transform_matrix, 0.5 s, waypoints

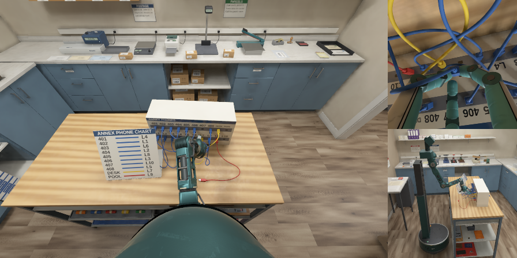R 600 -19 112, 74 -4 -67, 49 71 51, 14, tips 0 -9 153, 18 10 155, -14 8 153. Base. Head 0 50. Camera 107 0 828, 64 0 -77, 0 -100 0
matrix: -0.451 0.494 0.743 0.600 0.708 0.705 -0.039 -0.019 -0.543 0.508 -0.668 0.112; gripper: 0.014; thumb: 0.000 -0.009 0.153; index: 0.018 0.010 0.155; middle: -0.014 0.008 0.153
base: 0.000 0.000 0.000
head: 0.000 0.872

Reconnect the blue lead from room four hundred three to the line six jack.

matrix: -0.452 0.494 0.743 0.614 0.708 0.705 -0.039 -0.015 -0.543 0.508 -0.668 0.098; gripper: 0.001; thumb: 0.000 -0.001 0.149; index: 0.004 0.003 0.148
